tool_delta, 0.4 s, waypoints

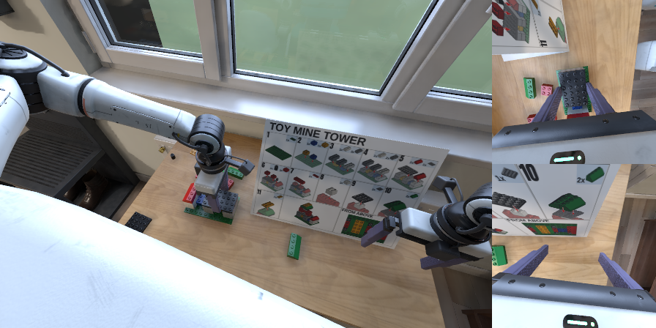R 375 524 127, 0 100 0, 93 0 -38, 128. L -77 524 280, -1 100 0, -25 0 -97, 63. Base. Head 22 52. Camera 591, 0 79 61, 100 0 0

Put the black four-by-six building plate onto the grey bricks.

R500500500 L499499504500500500488 B500500500
